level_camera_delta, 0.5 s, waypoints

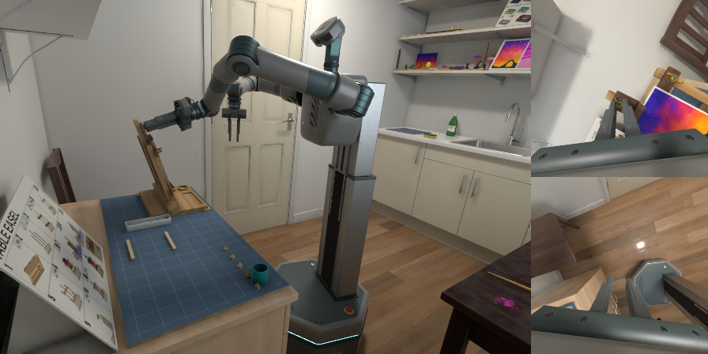R -158 308 1598, 0 100 0, 100 0 4, 30. L -441 185 1133, -83 29 -49, -10 78 62, 14. Base. Camera 1324, 2 31 95, 100 -5 0

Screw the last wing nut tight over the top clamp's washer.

R500500500 L500499499440520466486 B500500500
